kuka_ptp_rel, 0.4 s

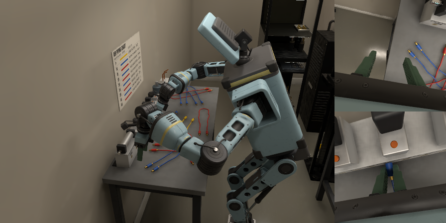R joints 102 27 -90 91 54 -74 68, 607 -113 48, 43 1 -91, 2 -100 0, 13. L joints 85 67 -43 102 78 -102 27, 501 439 190, 16 0 -99, -1 -100 0, 60. Torso joints 415. Base. Camera 147 1341 916, 22 -85 -48, -97 -23 -4

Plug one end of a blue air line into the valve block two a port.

R: PTP_REL {A1 0.09, A2 0.09, A3 0.02, A4 0.63, A5 0.55, A6 -0.90, A7 -0.02}
R: GRIP(0.0)
L: PTP_REL {A1 -0.06, A2 0.13, A3 0.04, A4 0.14, A5 0.08, A6 0.04, A7 0.04}
SET_base({forward 0.3, left 0.0, turn_left 0.02})
